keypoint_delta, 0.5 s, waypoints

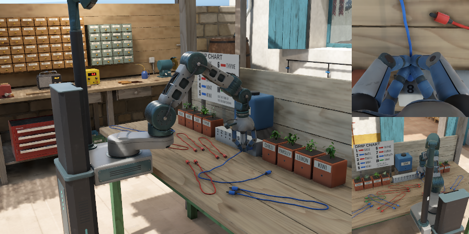R 311 574 1639, 7 100 4, 26 -6 96, 2, tips 0 -11 159, 12 0 159, 0 10 154, -11 0 156. Base. Camera 1466, -1 24 97, 100 3 0

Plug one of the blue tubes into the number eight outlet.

R510499507504500504501501495t500512494i484500491m500493496r509500495 B500500500
